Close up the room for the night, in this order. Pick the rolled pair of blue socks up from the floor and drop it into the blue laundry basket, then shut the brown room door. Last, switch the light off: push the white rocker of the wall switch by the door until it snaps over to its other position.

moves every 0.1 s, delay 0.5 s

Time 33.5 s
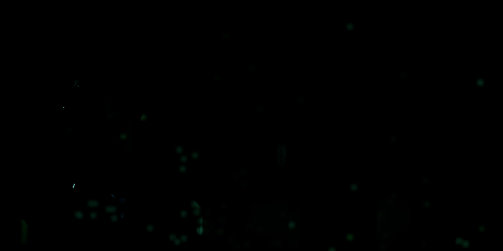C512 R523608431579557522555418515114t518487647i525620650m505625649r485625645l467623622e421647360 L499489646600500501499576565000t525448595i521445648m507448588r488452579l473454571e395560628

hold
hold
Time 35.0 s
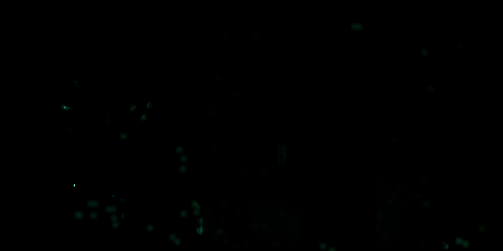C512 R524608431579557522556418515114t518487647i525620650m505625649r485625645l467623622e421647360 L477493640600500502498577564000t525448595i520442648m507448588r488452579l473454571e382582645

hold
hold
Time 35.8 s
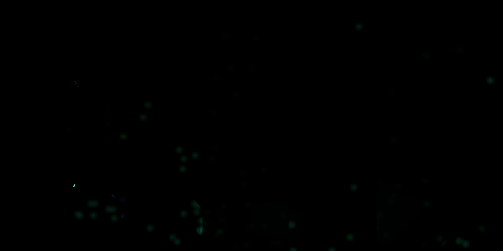C512 R524608431579558522556418515114t518487647i525620650m505625649r485625645l467623622e421647360 L469495638600500501499577564000t525448595i521444648m507448588r488452579l473454571e376585650

hold
hold
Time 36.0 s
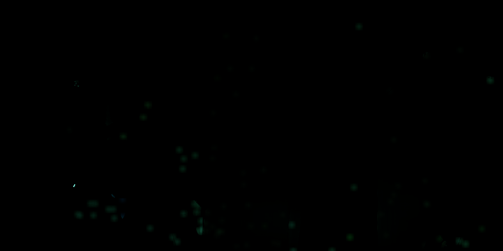C512 R524608431579558522556418515114t518487647i525620650m505625649r485625645l467623622e421647360 L469495638600500501499577564000t525448595i521444648m507448588r488452579l473454571e376585650

hold
hold
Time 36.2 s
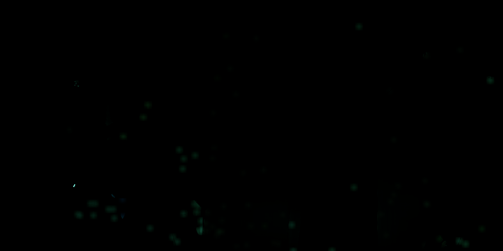C512 R524608431579558522556418515114t518487647i525620650m505625649r485625645l467623622e421647360 L469495638600500501499577564000t525448595i521444648m507448588r488452579l473454571e376585650

done
